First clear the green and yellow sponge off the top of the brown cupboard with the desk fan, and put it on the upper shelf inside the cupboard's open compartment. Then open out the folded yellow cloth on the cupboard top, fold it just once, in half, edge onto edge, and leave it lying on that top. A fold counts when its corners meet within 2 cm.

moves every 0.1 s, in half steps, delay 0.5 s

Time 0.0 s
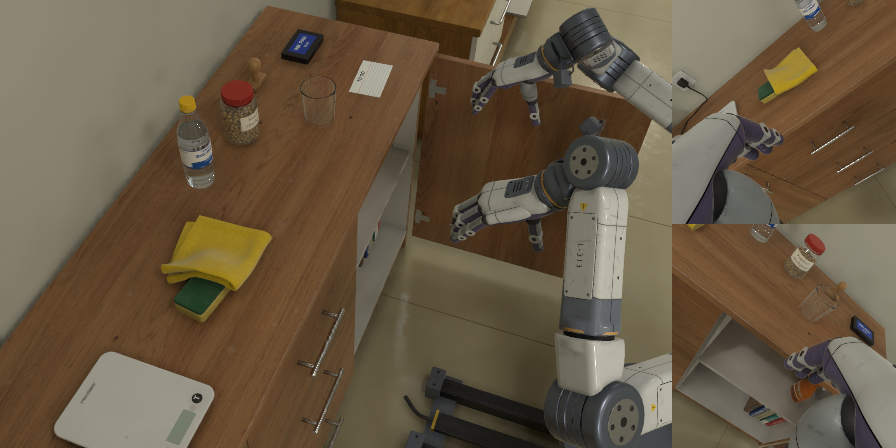C549 R582749537500600500406500533096t515488623i521606624m504606625r487607622l472604602e642752582 L561724439500600500594500467096t515512623i521394624m504394625r487393622l472396602e584731370

hold
B504500497
B514500490
B529499480
B544499470
B555500462
B561502457
B565504454
B564505455
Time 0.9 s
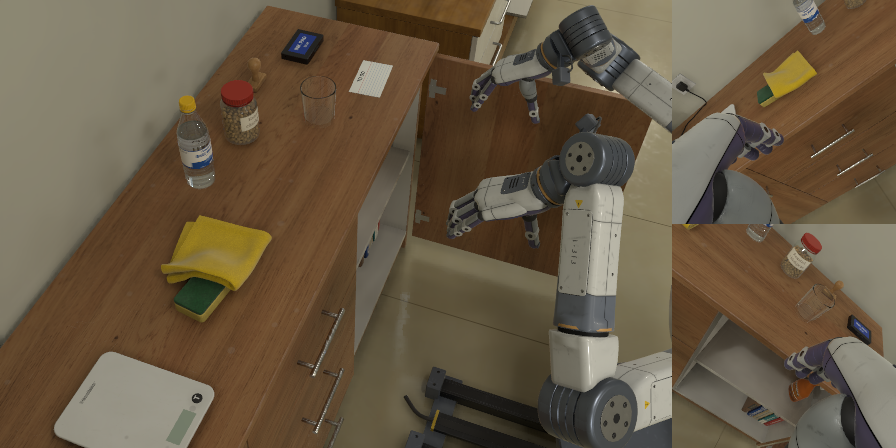C549 R580748541500600500407499536096t515488623i521606624m504606625r487607622l472604602e641752585 L557723444499600501593501464096t515512623i521394624m504394625r487393622l472396602e577731374

B558507459
B549508465
B537507473
B524504483
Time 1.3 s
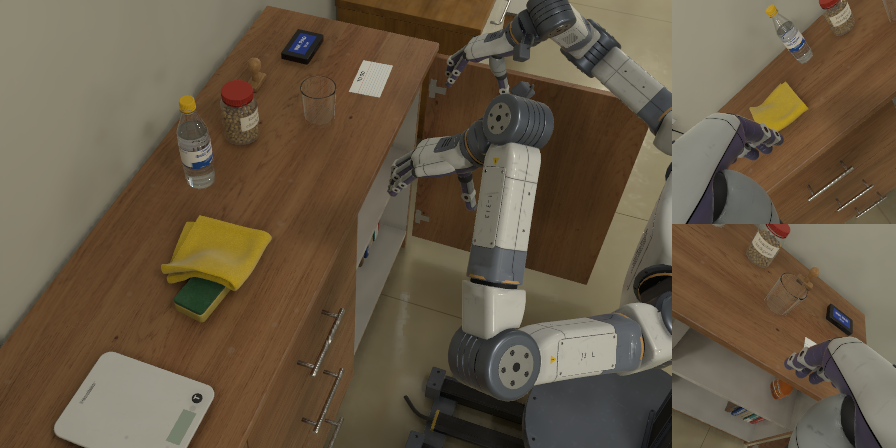C549 R568749562500600500411500547096t515488623i521606624m504606625r487607622l472604602e634752598 L533724468500600500588500453096t515512623i521394624m504394625r487393622l472396602e545731396

hold
hold
hold
hold
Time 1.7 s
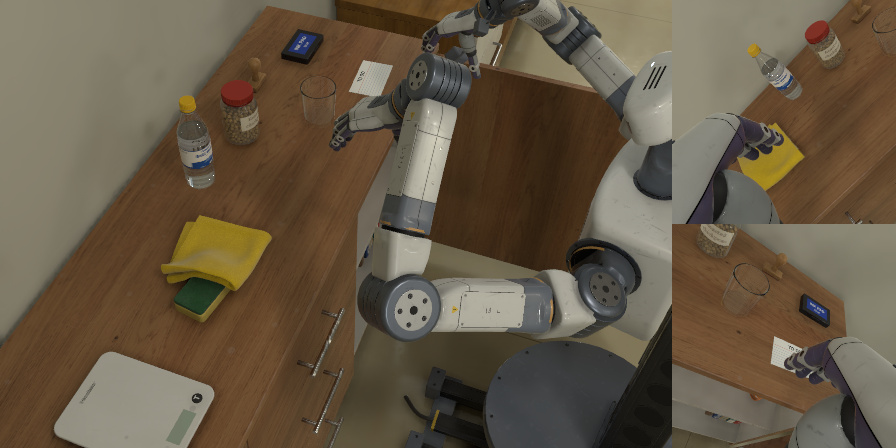C549 R558749579500600500417500555096t515488623i521606624m504606625r487607622l472604602e628752608 L514724489500600500583500445096t515512623i521394624m504394625r487393622l472396602e519731416

hold
hold
hold
hold
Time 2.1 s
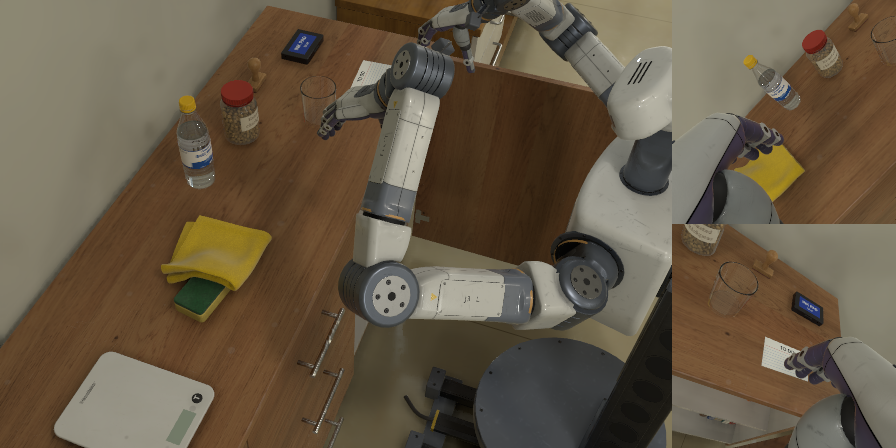C549 R558748581500600500417500556096t515488623i521606624m504606625r487607622l472604602e627752609 L513724491500600500583500444096t515512623i521394624m504394625r487393622l472396602e516731419

hold
L497502500t500499500i500501500m500501500r500501500l500501500
L485510494t500496501i500505501m500505500r500505500l500503502e505502481
L467522486501498502500i500506501e508506460
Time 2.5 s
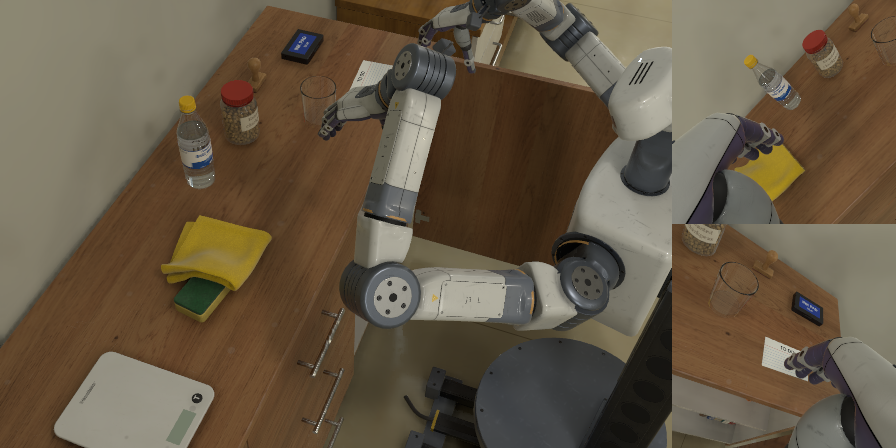C549 R557749581500600500417500556096t515488623i521606624m504606625r487607622l472604602e627752609 L512724492500600500583500444096t515512623i521394624m504394625r487393622l472396602e516731419

L443538472t500492501i500507501m500505500r500505500e514512436
L424548465503498503500m500505500r500505500l500502501e513528432
L411558459503496503500t500498500i500501500m500501500r500505500l500504502
L407560460504496505500t500491501i500505500m500503500
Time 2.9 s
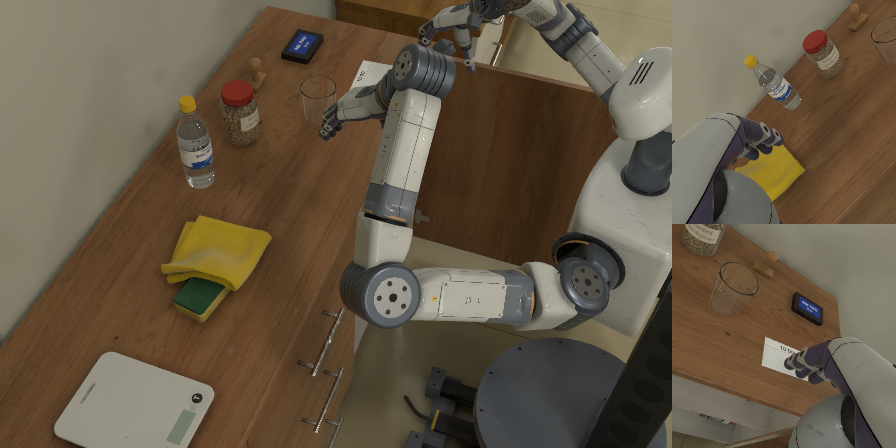C549 R557749581500600500417500556096t515488623i521606624m504606625r487607622l472604602e627752609 L512725492500600500582500443096t515511623i521396625m504395625r487395622l472397603e516732418

L407562460504496505500t500499500i500499500m500501500l500501501
L409562459504496505500t500490501i500504501m500503500l500501501
L409564459502496506500t500503499i500498500
L409564459501496504500m500501500
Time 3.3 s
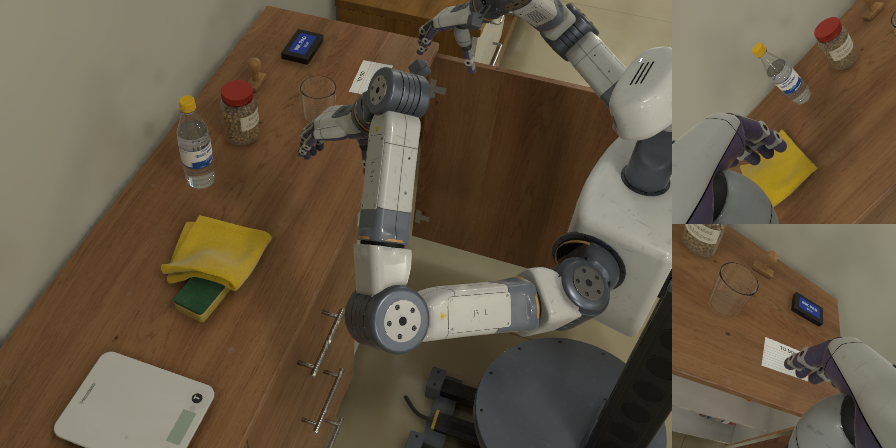C549 R557749581500600500417500556096t515488623i521606624m504606625r487607622l472604602e627753609 L498733486499600501583502445086t515503624i521403626m504401625r488402622l472400605e519736406

L410564460503496503500t500506499i500498499
L409566459503496503500
L411566459504496505500
L410568458
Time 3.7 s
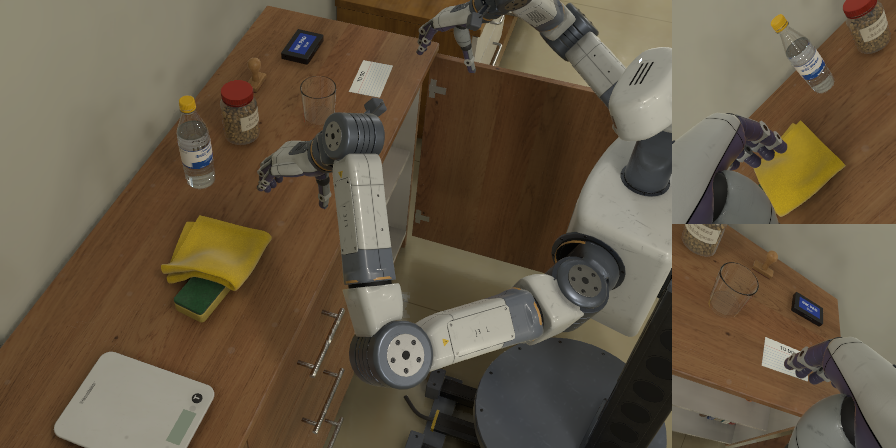C549 R557749581500600500417500556096t515488623i521606624m504606625r487607622l472604602e627752609 L478747477495600503585506447079t515498625i521405626m504404625r488403622l472403606e520746397

L413568461502498506500
L411568462501496504500
L414566462501496504500
L418562464503496503500
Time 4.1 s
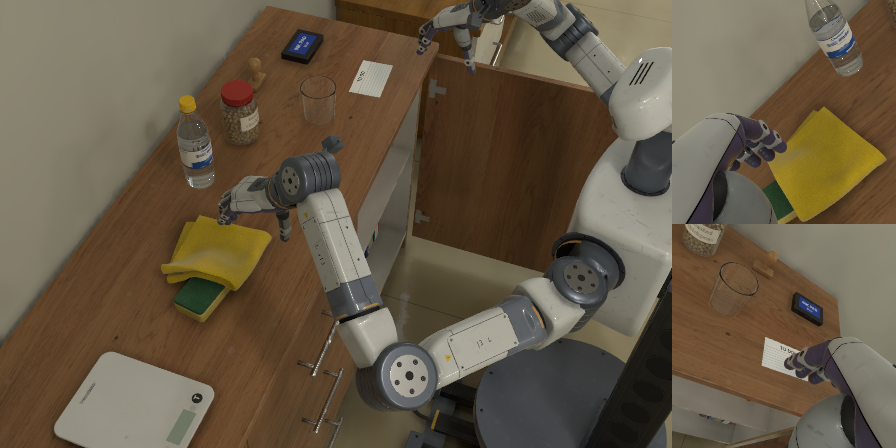C549 R557749581500600500417500556096t515488623i521606624m504606625r487607622l472604602e627752609 L463758470494600504586508449084t515503624i521404625m504404625r488403622l472403606e522752392

L436550470503498503500
L454536479503498503500
L477516491
hold
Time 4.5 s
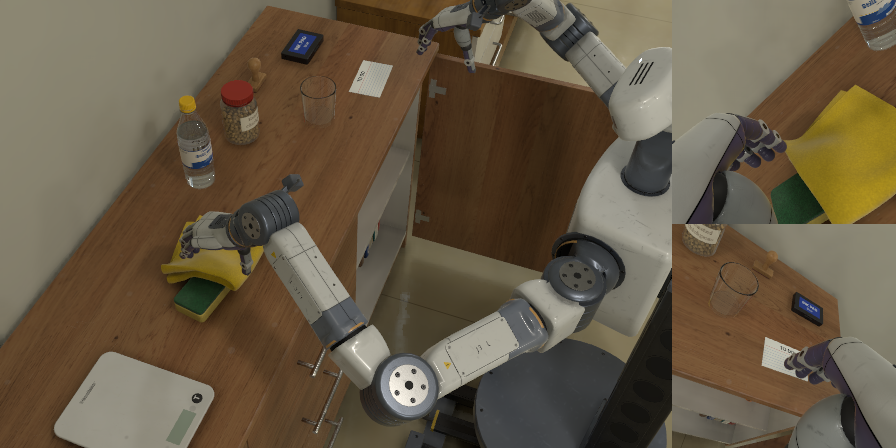C549 R557749581500600500417500556096t515488623i521606624m504606625r487607622l472604602e627752609 L446770463492600505587510451084t515503624i521404625m504404625r488403622l472403606e523756392

hold
hold
hold
L500518500
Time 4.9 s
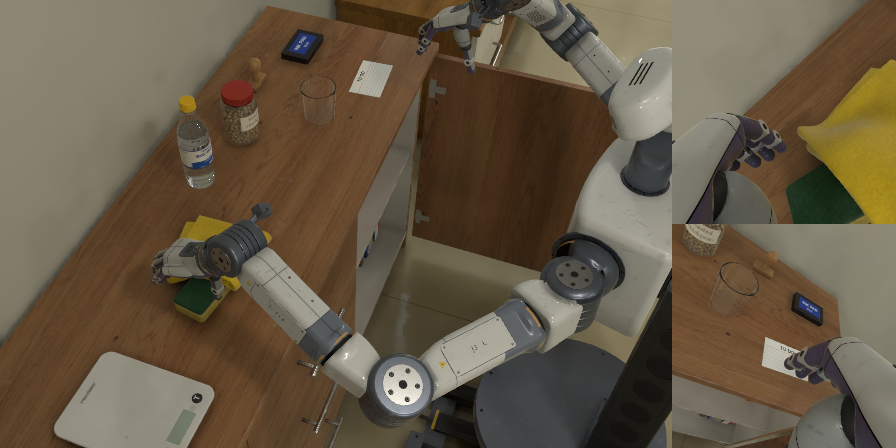C549 R557749581500600500417500556096t515488623i521606624m504606625r487607622l472604602e627752609 L436778458490599507587512452084t515503624i521404625m504404625r488403622l472403606e522758393

L498536501
L498554501
L498558501e507510489
L500554500e507506489
L500542500
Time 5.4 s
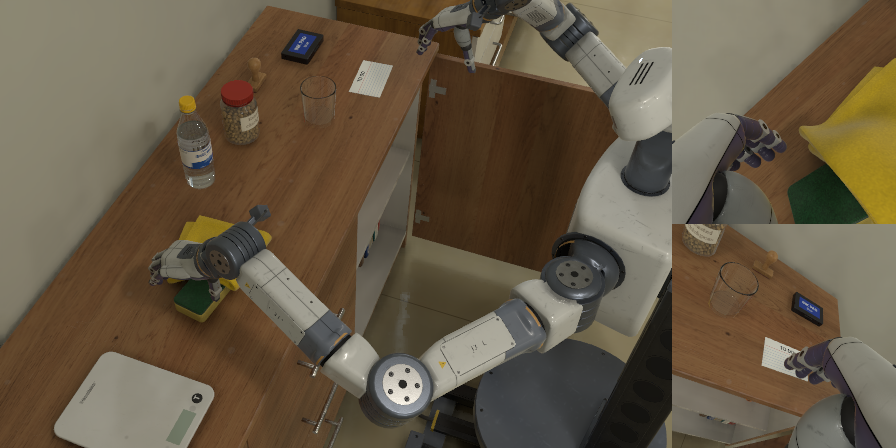C549 R557749581500600500417500556096t515488623i521606624m504606625r487607622l472604602e627752609 L436779458490599507587512452084t515503624i521404625m504404625r488403622l472403606e522759392

L500524500
hold
hold
hold
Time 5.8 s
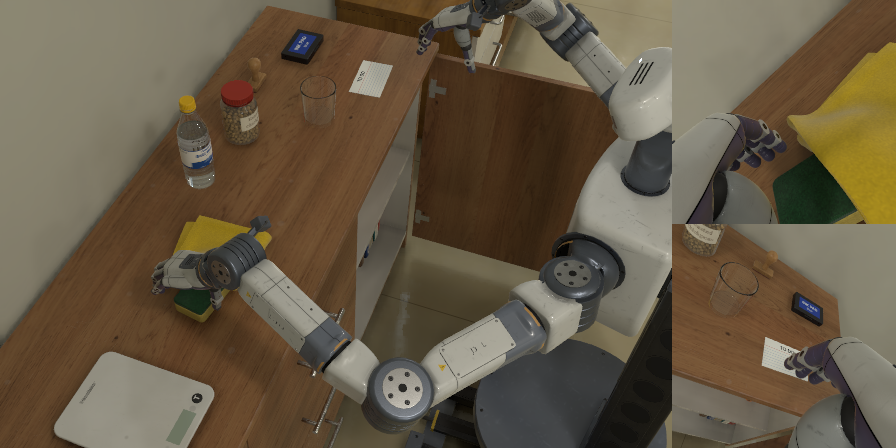C549 R557749581500600500417500556096t515488623i521606624m504606625r487607622l472604602e627752609 L436788458490599506587512452084t515503624i521404625m504404625r488403622l472403606e523761391

Lt500487500i500513500m500512500r500512500l501508503
hold
Lt500488500i500512500m500512500r500512500l501508503
Lt500489500i500511500m500512500r500511500l500513501
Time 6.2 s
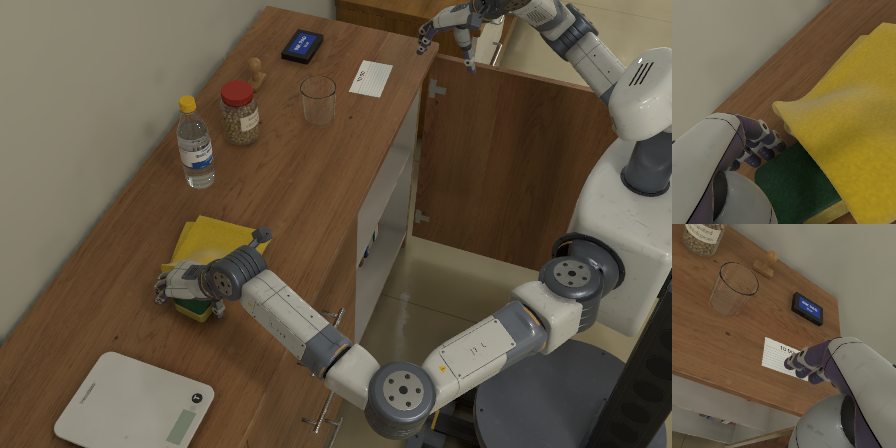C549 R557749581500600500417500556096t515488623i521606624m504606625r487607622l472604602e627752609 L436792458490599507587512452084t515503624i521404625m504404625r488403622l472403606e523761390

Lt500497500i500502500m500501500r500506500l500508500
Lt500492500i500504500m500501500r500504500l500506499
Lt500487499i500506499m500502499r500503500l500502499
hold
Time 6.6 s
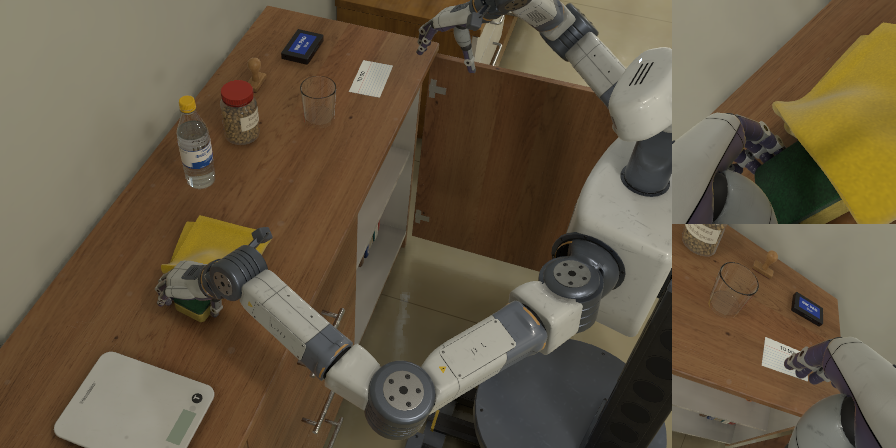C549 R557749581500600500417500556096t515488623i521606624m504606625r487607622l472604602e627752609 L436792458490599507587512452062t515492624i521415625m504415625r488415622l473410609e523761390

Lt500489499i500507500r500503500l500502500
Lt500490499i500507500m500504500r500504500l500503500
Lt500490499i500507500m500505500l500503500
Lt501490499i500507499r500504500l500503500
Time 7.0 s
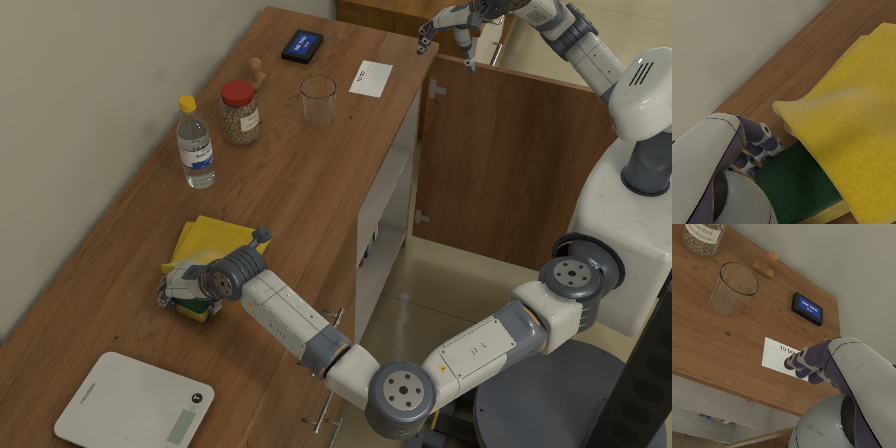C549 R557749581500600500417500556096t515488623i521606624m504606625r487607622l472604602e627752609 L436792458490599507587512452054t515487624i521419625m504418625r488421622l473420609e523761390

Lt501490498i500507499m500505499r500504500l500503500
Lt500490498i500507499
L495500491t500491499r500503500l500502500
L486498477t500493499m500503500l500502500
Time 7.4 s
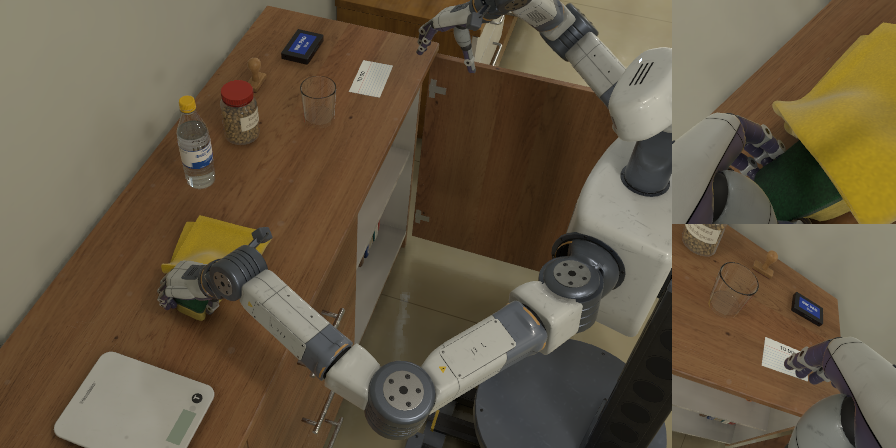C549 R557749581500600500417500556096t515488623i521606624m504606625r487607622l472604602e627752609 L436792458490599507587512452045t515482624i521423625m504421625r487425622l473424609e523761390

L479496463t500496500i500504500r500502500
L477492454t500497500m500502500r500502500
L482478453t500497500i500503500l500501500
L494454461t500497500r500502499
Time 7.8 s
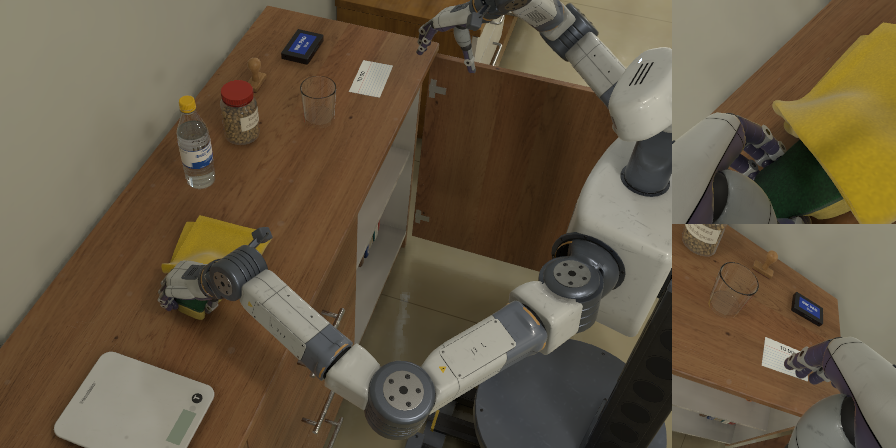C549 R557749581500600500417500556096t515488623i521606624m504606625r487607622l472604602e627752609 L435792458490599507587512452041t516480624i521425625m504424625r487428622l473427609e523761390

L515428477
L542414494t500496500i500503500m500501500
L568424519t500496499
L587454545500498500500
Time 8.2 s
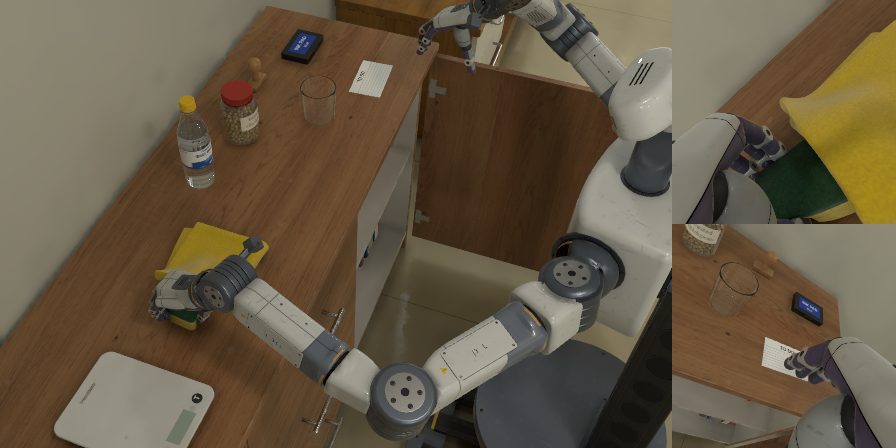C549 R557749581500600500417500556096t515488623i521606624m504606625r487607622l472604602e627753609 L432791450490599507587512452043t515483625i521424626m504424625r487429622l472428609e524761389

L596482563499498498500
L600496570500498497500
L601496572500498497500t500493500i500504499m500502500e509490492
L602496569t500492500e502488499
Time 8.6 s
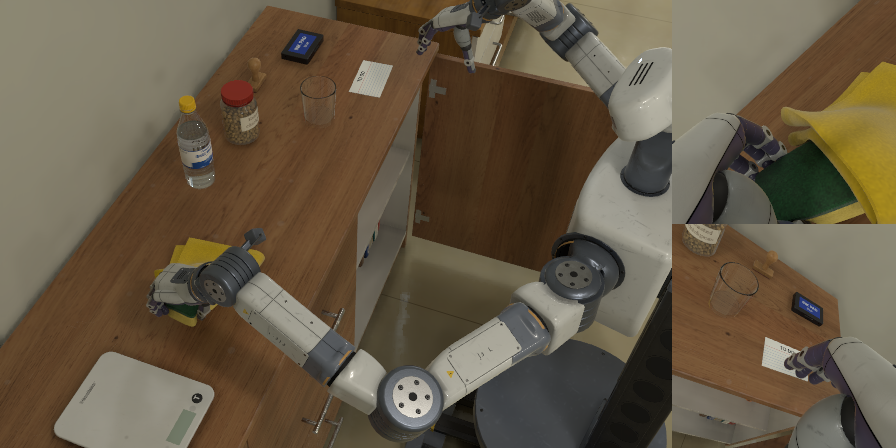C549 R557749581500600500417500556096t515488623i521606624m504606625r487607622l472604602e627752609 L438777448489599507587512452046t515485625i521424626m504424625r487430621l472429609e526758386

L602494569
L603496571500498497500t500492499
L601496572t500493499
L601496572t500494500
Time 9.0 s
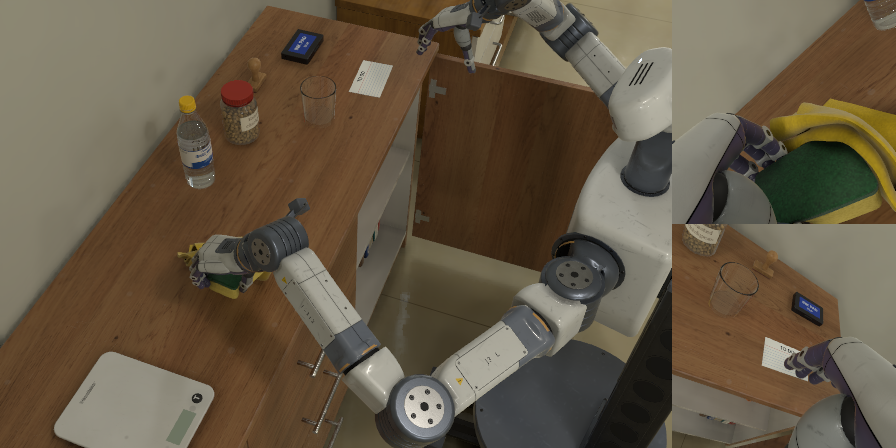C549 R557749581500600500417500556096t515488623i521606624m504606625r487607622l472604602e627752609 L457774461490599506588512454047t515486624i521424626m504424625r487430621l472429609e529757383

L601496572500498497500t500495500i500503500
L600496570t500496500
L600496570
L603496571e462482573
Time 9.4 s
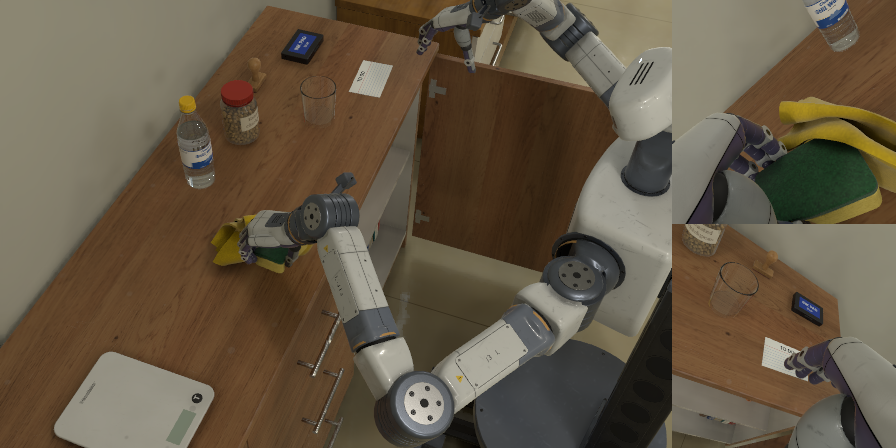C549 R557749581500600500417500556096t515488623i521606624m504606625r487607622l472604602e627752609 L476773474490599506589511455045t515484625i521424625m504424626r487430621l472429609e527756385

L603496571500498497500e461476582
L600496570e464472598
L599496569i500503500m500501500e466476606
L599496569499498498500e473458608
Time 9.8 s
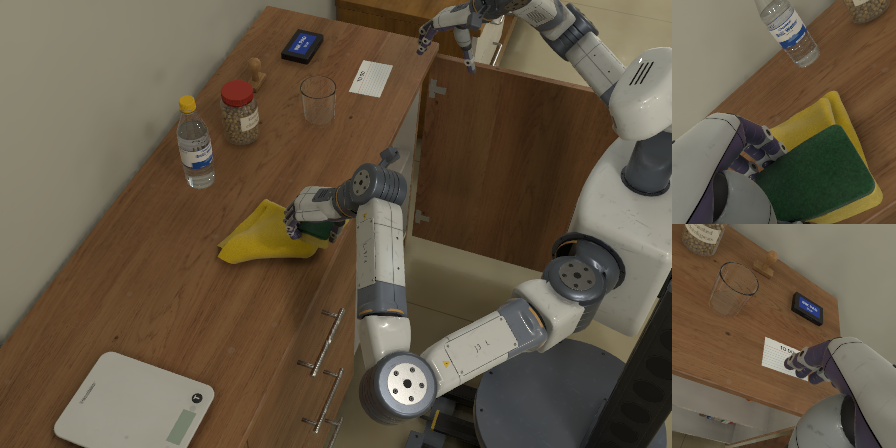C549 R557749581500600500417500556096t515488623i521606624m504606625r487607622l472604602e627752609 L496772488491599506589511456046t515485625i521424626m504424626r487430621l472429609e521755395

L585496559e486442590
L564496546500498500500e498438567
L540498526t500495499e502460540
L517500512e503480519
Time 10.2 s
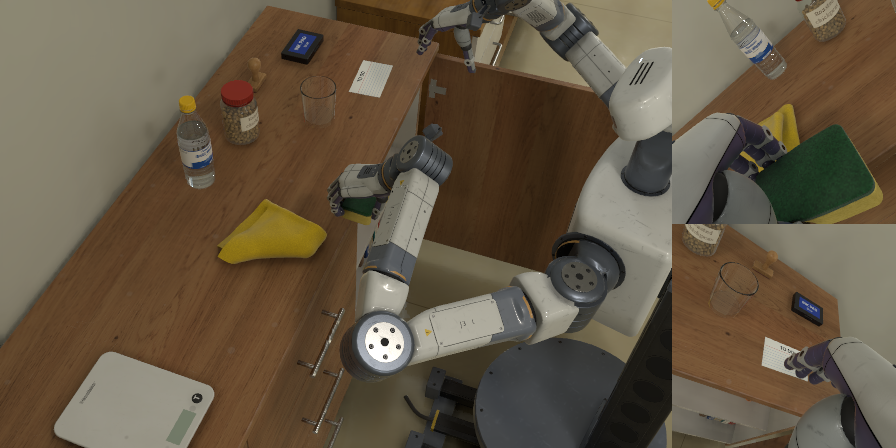C549 R557749581500600500417500556096t515488623i521606624m504606625r487607622l472604602e627753609 L515772501492599507590510457047t515486625i521424626m504424626r487430621l472429609e514750413

Le501492502
hold
Lt501492499i500504499m500502499
L501502502
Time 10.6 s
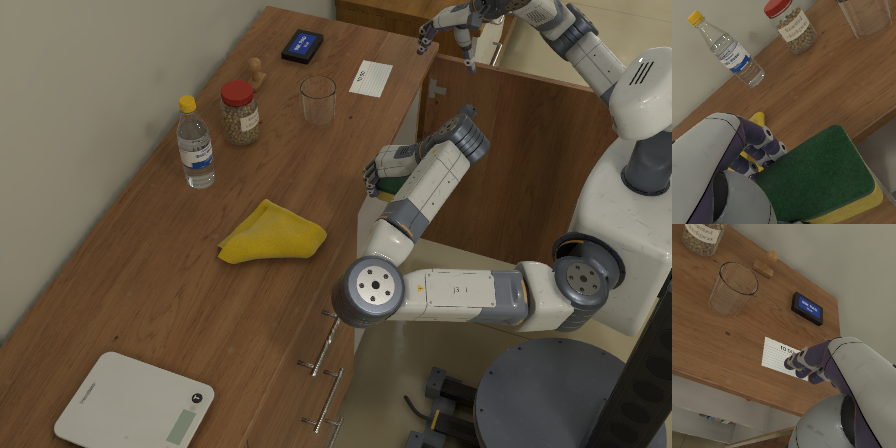C549 R557749581500600500417500556096t515488623i521606624m504606625r487607622l472604602e627752609 L529771511491599506590510459047t515486625i521424626m504424626r487430621l472429609e512740427

L505516509t501492499
L513536518t500491499i499505499m500502499
L521562532t500490499m500503499
L529580544500498500500
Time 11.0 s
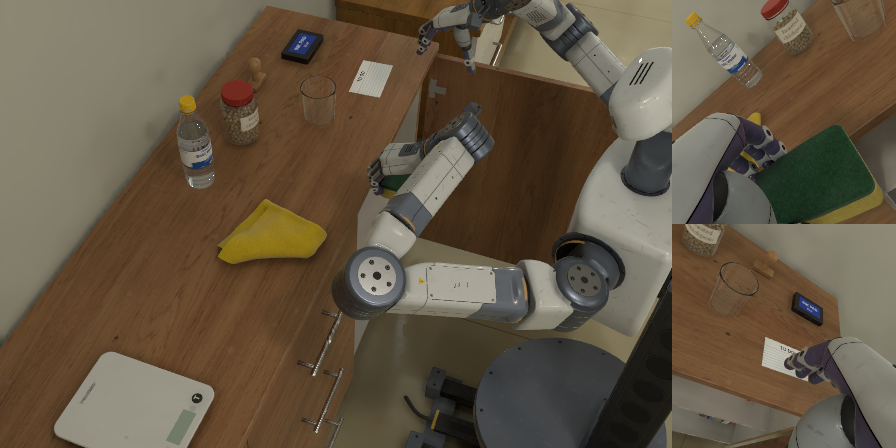C549 R557749581500600500417500556096t515488623i521606624m504606625r487607622l472604602e627752609 L529771511492599506590510458047t515486624i521424626m504424626r487430621l472429609e512739427

L532594551m500502500
L533598553t500493500
L535600552500498500500t500494500e500544578
L535600552t500495500i500503500
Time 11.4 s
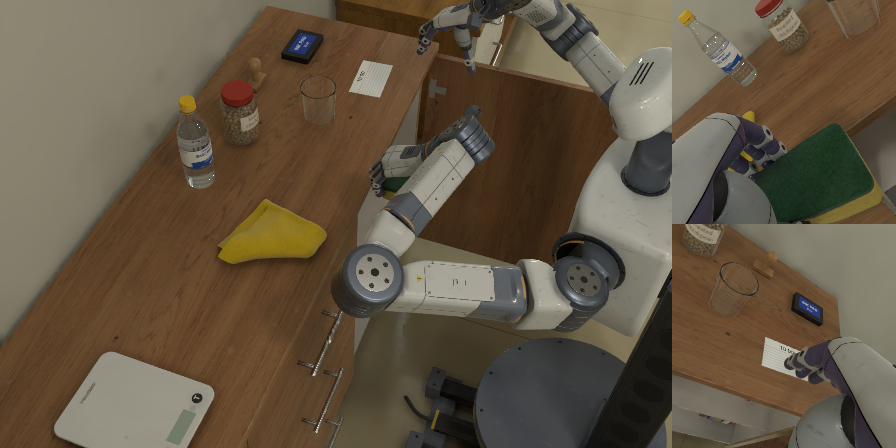C549 R557749581500600500417500556096t515488623i521606624m504606625r487607622l472604602e627752609 L531777514492599506590510458044t515484624i521425625m504424625r487430621l472429609e511741432

L535600552503498500500t500496500m500501500
L535600552503498500500
L535600552i500503500e521556576
L535600552500498500500t500495500
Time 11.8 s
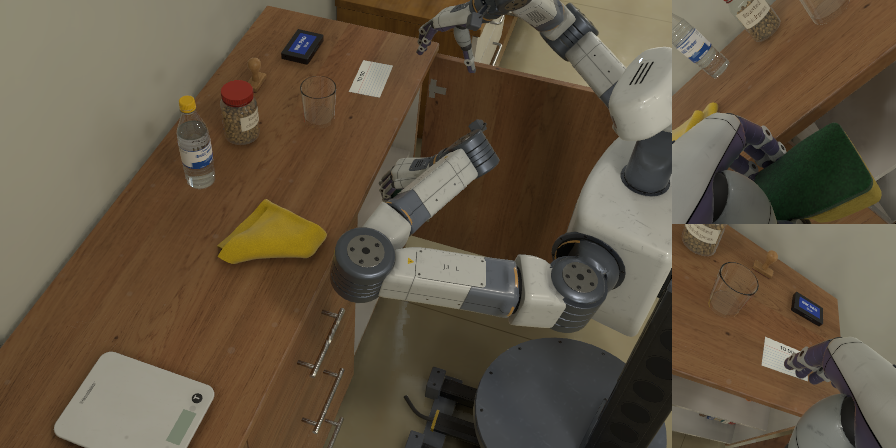C549 R557749581500600500417500556096t515488623i521606624m504606625r487607622l472604602e627752609 L539798525492599506591510460044t515483625i521425625m504424625r487430621l472429609e511750447

L533598553
L533598553500498500500
L535598552501498502500t501495499e541562562
L536600553e544558559
